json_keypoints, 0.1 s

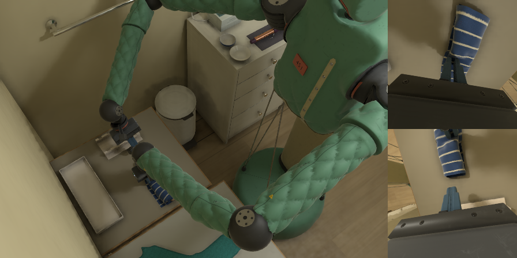R 686 -303 859, -16 41 -90, 98 1 -18, 0. L 705 -162 830, 0 0 -100, -100 0 0, 7. Base. Camera 908 455 2224, -29 -44 -85, -84 55 0
{"right": {"points": [705.7, -352.2, 966.8, 676.1, -303.5, 860.7, 695.8, -303.4, 857.1]}, "left": {"points": [704.9, -162.1, 949.8, 690.8, -161.7, 829.9, 718.2, -161.6, 829.8]}, "base": [0.0, 0.0, 0.000]}

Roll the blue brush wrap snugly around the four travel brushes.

{"right": {"points": [705.6, -352.3, 966.8, 673.9, -303.6, 861.1, 698.0, -303.5, 856.8]}, "left": {"points": [709.4, -162.2, 949.1, 694.8, -161.7, 829.2, 723.4, -161.6, 829.1]}, "base": [0.0, 0.1, 0.000]}
